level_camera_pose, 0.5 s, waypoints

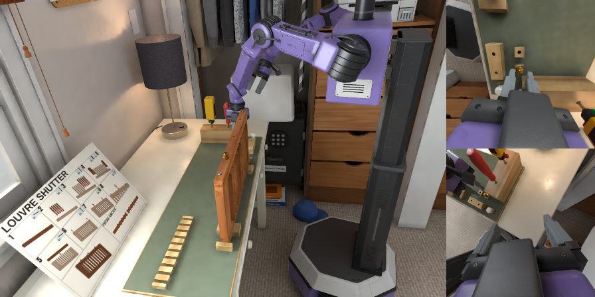R 108 544 1509, -50 81 -32, -43 9 90, 94. L 15 665 1263, -3 100 -8, -93 0 36, 24. Base. Camera 746, -4 50 86, 100 9 0
R527636627450581468457509590094 L504666566497600492407500536024 B500500500

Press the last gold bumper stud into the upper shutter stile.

R527636627450580467457510590094 L504674565496600492406499535024
